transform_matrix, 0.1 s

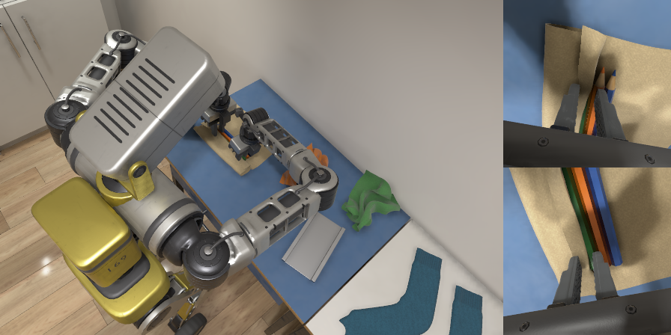R 433 16 827, -2 14 -99, 99 -14 -4, 16. L 448 142 826, -4 -5 -100, 99 -14 -3, 21. Base. Camera -84 -361 1789, 45 28 -85, 67 -73 11
right matrix: 0.142 0.990 -0.017 0.433 0.980 -0.139 0.143 0.016 0.139 -0.037 -0.990 0.827; gripper: 0.016
left matrix: 0.137 0.990 -0.041 0.448 0.989 -0.139 -0.049 0.142 -0.054 -0.033 -0.998 0.826; gripper: 0.021
base: 0.000 0.000 0.000

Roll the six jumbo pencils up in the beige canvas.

right matrix: 0.143 0.990 -0.017 0.433 0.980 -0.139 0.142 0.016 0.138 -0.037 -0.990 0.825; gripper: 0.012
left gripper: 0.016
